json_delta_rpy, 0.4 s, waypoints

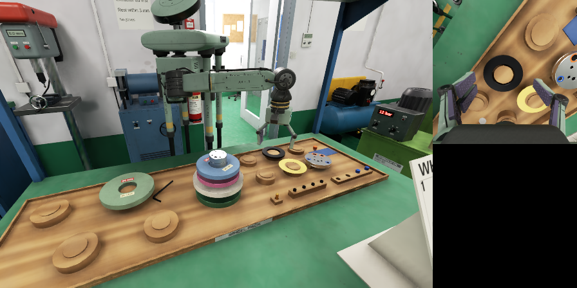R 470 536 67, 0 2 -100, 19 98 2, 106. Base. Camera 1187 513 418, -85 -26 -45, -28 96 -1

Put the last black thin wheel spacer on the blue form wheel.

{"arm": {"position": {"x": -2.4, "y": -2.0, "z": -29.0}, "rotation": {"roll": -1.0, "pitch": -0.2, "yaw": 0.3}}}
